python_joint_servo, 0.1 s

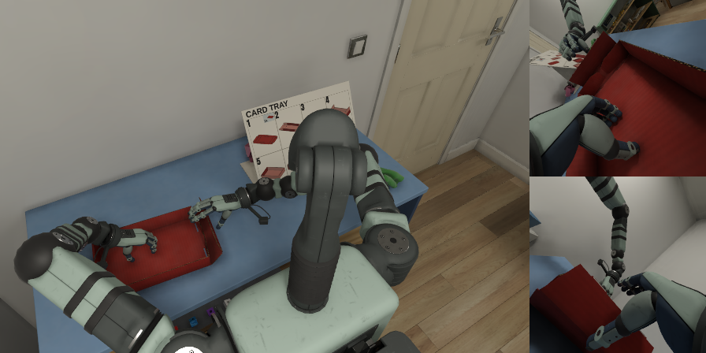R joints 91 35 54 96 -27 -23 -96, 481 39 88, 8 72 -69, 7 69 72, 81, tips 13 -11 103, 17 89 104, 3 89 105, -10 90 102. L joints 117 32 12 81 -15 -45 -99, 520 233 14, 1 -2 -100, -4 100 -2, 48, tips 13 -9 105, 17 -69 105, 3 -70 105, -11 -70 102. Torso joints 742. Base. Camera -152 192 911, 62 -34 -71, -48 -88 0
right.servo_j([1.591, 0.603, 0.935, 1.673, -0.473, -0.405, -1.675])
right.gripper.move(0.081)
right.move_thumb(0.013, -0.011, 0.103)
right.move_index(0.017, 0.089, 0.104)
right.move_middle(0.003, 0.089, 0.105)
right.move_ring(-0.010, 0.090, 0.102)
left.servo_j([2.046, 0.557, 0.215, 1.422, -0.270, -0.793, -1.727])
left.gripper.move(0.048)
left.move_thumb(0.013, -0.009, 0.105)
left.move_index(0.017, -0.069, 0.105)
left.move_middle(0.003, -0.070, 0.105)
left.move_ring(-0.011, -0.070, 0.102)
torso.move(0.742)
base.move(0.000, 0.000, 0.000)

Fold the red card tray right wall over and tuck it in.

right.servo_j([1.501, 0.581, 0.954, 1.607, -0.549, -0.440, -1.689])
right.move_thumb(0.013, -0.010, 0.103)
right.move_middle(0.003, 0.090, 0.105)
left.servo_j([2.016, 0.569, 0.226, 1.411, -0.282, -0.796, -1.728])
left.gripper.move(0.033)
left.move_thumb(0.015, -0.016, 0.105)
